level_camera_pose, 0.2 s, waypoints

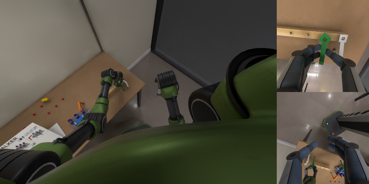R 144 687 289, 2 99 -13, -15 -12 -98, 25, tips 0 -22 146, 12 21 147, -12 21 147. L -169 895 446, -4 100 -4, 67 5 74, 8, tips 0 13 145, 12 -11 146, -12 -12 146. Base. Camera 1006, 0 93 38, 100 0 0
R536672322502599487485488402025t500500500i500500500m500500500 L458724362496600496567505574008t500500500i500500500m500500500 B500500500

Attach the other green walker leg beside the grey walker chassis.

Rt500500499 L455715360490599496576510564000t500491497i500507497m500506498
